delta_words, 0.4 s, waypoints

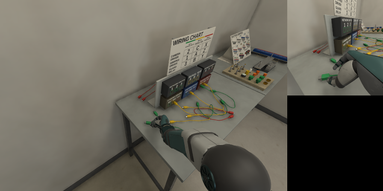R 61 659 503, -58 70 42, 59 0 81, 16, tips 15 25 124, 15 68 125, 7 44 73. Base. Head 60 41. Camera 708, 0 66 75, 100 0 0

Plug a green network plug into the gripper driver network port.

R right 34 up 90 near 60 tipnear 2 cw 3 open 1t500499500i500500500m500500501 B500500500 E500500
